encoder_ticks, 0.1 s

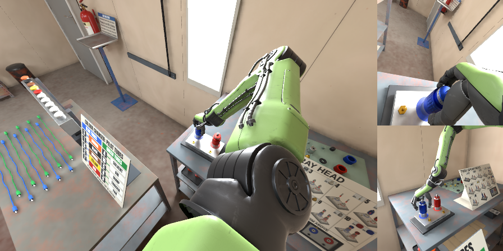R joints -60 99 103 -30 123, 367 -507 938, -1 0 -100, 88 -48 -1, 56, tips 15 11 124, 24 82 126, 6 82 125, -10 40 66. Torso joints 836. Base. Head -52 50. Camera 97 -61 1587, 39 -51 -77, -79 -61 0
1370,3176,3221,1707,3447,56,15,11,124,24,82,126,6,82,125,-10,40,66,836,0,0,2048,1455,2617

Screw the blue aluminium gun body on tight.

1409,3128,3203,1772,3313,56,15,11,124,24,83,126,6,83,125,-10,40,66,835,0,0,2048,1456,2617
